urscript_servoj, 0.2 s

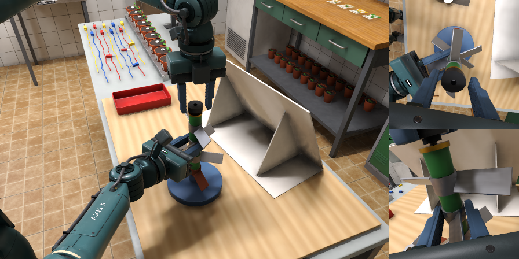R joints 64 5 -95 76 -27 -27 -81, 561 190 170, 67 72 -17, 73 -68 0, 33. L joints 114 27 -119 71 -64 81 138, 565 193 276, 0 0 -100, 98 20 0, 46. Torso joints 503. Camera 525 -356 656, 5 77 -63, 100 -6 0
servoj([1.1183, 0.0865, -1.6633, 1.3249, -0.4735, -0.4746, -1.4128]) # right
rq_move(179) # right
servoj([1.9824, 0.4769, -2.0799, 1.2404, -1.1202, 1.4113, 2.4094]) # left
rq_move(147) # left
set_torso([0.503])

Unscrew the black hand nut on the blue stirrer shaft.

servoj([1.1187, 0.0864, -1.6639, 1.3242, -0.4722, -0.4745, -1.4132]) # right
rq_move(255) # right
servoj([1.9498, 0.4896, -2.0232, 1.2386, -1.1641, 1.4391, 1.9653]) # left
